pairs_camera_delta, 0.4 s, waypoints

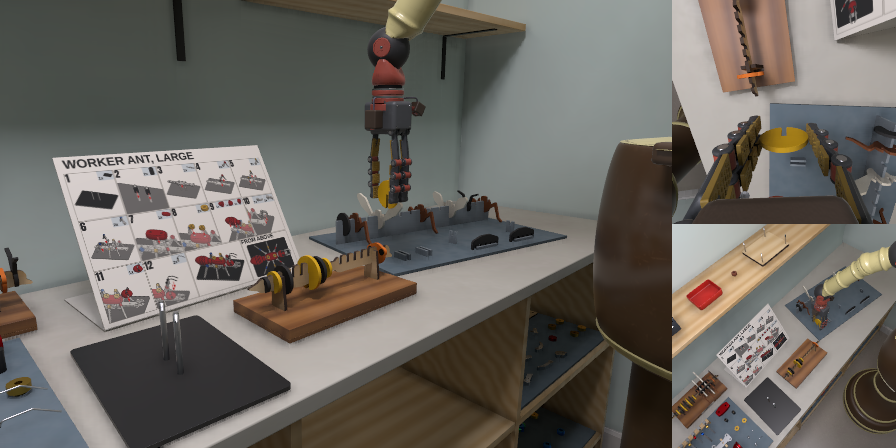R 104 -69 1006, 1 97 23, -59 -18 79, 58. Base. Camera 338, 0 -97 -23

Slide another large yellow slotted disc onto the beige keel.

position x=-100 y=+32 z=-121 rotation rx=-0.1 ry=-3.4 rz=-0.6 grip=-5 | base forward=+0 left=+0 turn_left=+0.0
